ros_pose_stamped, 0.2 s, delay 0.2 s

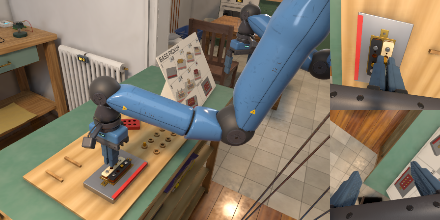R 552 -4 188, 0 0 -100, 0 100 0, 94. L 253 576 83, 0 0 -100, 73 68 0, 8. Base. Camera -285 613 598, 79 -28 -54, -30 -95 5
right_pose: {position: {x: 0.5525, y: -0.0037, z: 0.1879}, orientation: {x: 0.000, y: -1.000, z: 0.000, w: 0.000}}
right_gripper: {position: 0.0940}
left_pose: {position: {x: 0.2532, y: 0.5758, z: 0.0828}, orientation: {x: -0.399, y: -0.917, z: 0.000, w: 0.000}}
left_gripper: {position: 0.0079}
base: {forward: 0.0000, left: 0.0000, turn_left: 0.000}

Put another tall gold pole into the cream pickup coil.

left_pose: {position: {x: 0.2544, y: 0.5776, z: 0.0767}, orientation: {x: -0.400, y: -0.917, z: 0.000, w: 0.000}}
left_gripper: {position: 0.0001}
